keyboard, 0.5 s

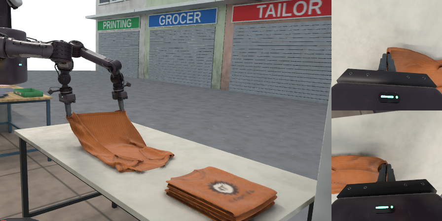R -537 346 1669, 8 99 8, -68 0 74, 3. L -271 346 1916, 15 98 14, 68 0 -73, 2. Base. Camera 524, 1 18 98, 100 -5 0

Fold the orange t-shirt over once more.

R> d12 r1 s17 x3 L> d13 s18 x2 B -11 19 0.0
